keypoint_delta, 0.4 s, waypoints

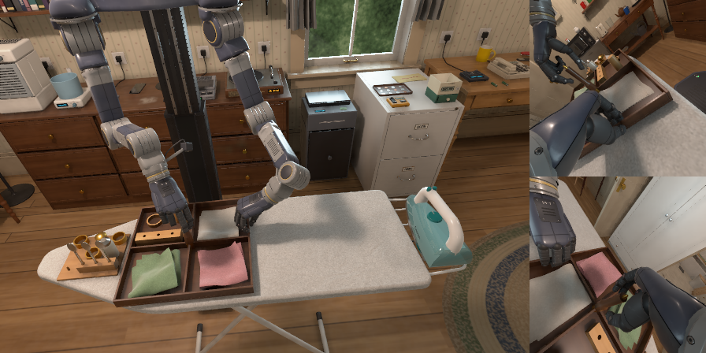R -261 649 602, 0 100 1, 56 1 -83, 38, tips 15 20 124, 23 73 126, 6 73 125, -10 40 66, -22 39 59. L -87 743 673, -14 99 -1, 99 14 7, 1, tips 16 -39 124, 21 -54 126, 5 -55 125, -13 -55 121, -28 -51 108. Base. Camera 1649, -3 64 77, 100 5 0

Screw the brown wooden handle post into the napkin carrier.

R501500500491499493507500507t500500500i500500500m500500500r500500499l500500500 L500500500495499499504501500t502481492i499513495m500505498r501505498l500500500 B500500500
